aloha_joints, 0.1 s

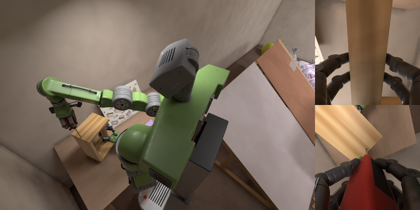R joints -39 69 31 15 62 -149 -42, 559 193 474, 0 3 -100, -79 61 2, 21, tips 19 -18 145, 18 19 146, -18 16 145, -18 -16 145. L joints -38 -8 18 58 -94 -58 43, 579 36 159, 99 13 0, -13 99 0, 48, tips 19 31 146, 18 -32 146, -18 -32 146, -18 31 146. Torso joints 843. Base. Camera -77 367 1158, 33 -59 -74, -85 -52 3
[-0.667, -0.137, 0.321, 1.021, -1.637, -1.005, 0.758, 0.38, 0.019, 0.031, 0.146, 0.018, -0.032, 0.146, -0.018, -0.032, 0.146, -0.018, 0.031, 0.146, -0.677, 1.200, 0.542, 0.258, 1.086, -2.597, -0.738, 0.16, 0.019, -0.018, 0.145, 0.018, 0.019, 0.146, -0.018, 0.016, 0.145, -0.018, -0.016, 0.145, 0.843, 0.000, 0.000, 0.000]

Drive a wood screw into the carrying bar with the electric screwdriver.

[-0.662, -0.149, 0.352, 0.995, -1.644, -1.004, 0.768, 0.26, 0.019, -0.007, 0.128, 0.018, 0.022, 0.115, -0.018, 0.022, 0.115, -0.018, -0.022, 0.115, -0.677, 1.176, 0.548, 0.269, 1.082, -2.592, -0.743, 0.05, 0.016, 0.016, 0.125, 0.028, -0.031, 0.110, -0.010, -0.031, 0.107, -0.010, 0.032, 0.107, 0.843, 0.000, 0.000, 0.000]
